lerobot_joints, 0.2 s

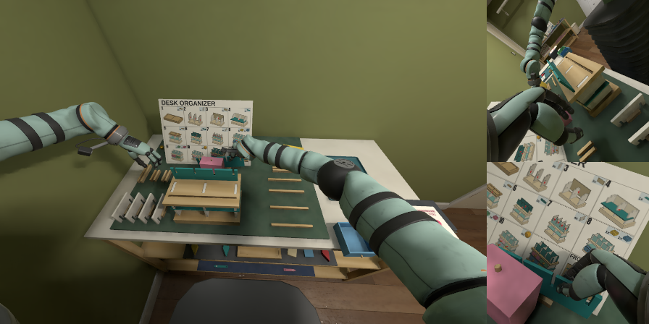R joints 77 13 -78 49 -140 43 -113, 631 83 884, 0 42 -91, 100 -1 0, 1, tips 12 31 105, 15 44 106, 3 45 105. L joints 76 80 -82 82 -65 80 71, 481 342 992, 0 0 -100, 0 100 0, 26, tips 13 -20 104, 18 -58 105, 3 -58 105. Torso joints 286. Base. Camera 120 5 1413, 68 3 -74, 4 -100 0
{"right_j1.pos": 77.4, "right_j2.pos": 12.5, "right_j3.pos": -78.1, "right_j4.pos": 49.4, "right_j5.pos": -140.0, "right_j6.pos": 43.1, "right_j7.pos": -113.1, "right_grip.pos": 1, "right_thumb_x.pos": 12.1, "right_thumb_y.pos": 31.0, "right_thumb_z.pos": 104.6, "right_index_x.pos": 15.3, "right_index_y.pos": 44.2, "right_index_z.pos": 105.6, "right_middle_x.pos": 3.0, "right_middle_y.pos": 44.6, "right_middle_z.pos": 104.6, "left_j1.pos": 75.6, "left_j2.pos": 80.0, "left_j3.pos": -82.1, "left_j4.pos": 81.8, "left_j5.pos": -64.6, "left_j6.pos": 79.9, "left_j7.pos": 70.8, "left_grip.pos": 32, "left_thumb_x.pos": 13.0, "left_thumb_y.pos": -20.0, "left_thumb_z.pos": 104.4, "left_index_x.pos": 17.8, "left_index_y.pos": -58.2, "left_index_z.pos": 105.4, "left_middle_x.pos": 3.0, "left_middle_y.pos": -58.3, "left_middle_z.pos": 104.8, "t1.pos": 285.7, "forward.pos": 0.0, "left.pos": 0.0, "turn_left.pos": 0.0}

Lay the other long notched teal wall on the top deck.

{"right_j1.pos": 78.7, "right_j2.pos": 15.2, "right_j3.pos": -77.4, "right_j4.pos": 53.6, "right_j5.pos": -138.8, "right_j6.pos": 44.4, "right_j7.pos": -113.0, "right_grip.pos": 0, "right_thumb_x.pos": 14.7, "right_thumb_y.pos": 48.6, "right_thumb_z.pos": 97.7, "right_index_x.pos": 16.3, "right_index_y.pos": 30.2, "right_index_z.pos": 99.7, "right_middle_x.pos": 3.3, "right_middle_y.pos": 40.4, "right_middle_z.pos": 102.3, "left_j1.pos": 75.6, "left_j2.pos": 80.0, "left_j3.pos": -82.1, "left_j4.pos": 81.8, "left_j5.pos": -64.6, "left_j6.pos": 79.8, "left_j7.pos": 70.9, "left_grip.pos": 32, "left_thumb_x.pos": 13.0, "left_thumb_y.pos": -20.1, "left_thumb_z.pos": 104.4, "left_index_x.pos": 17.9, "left_index_y.pos": -58.2, "left_index_z.pos": 105.4, "left_middle_x.pos": 3.0, "left_middle_y.pos": -58.3, "left_middle_z.pos": 104.8, "t1.pos": 285.7, "forward.pos": 0.2, "left.pos": 0.0, "turn_left.pos": 0.0}
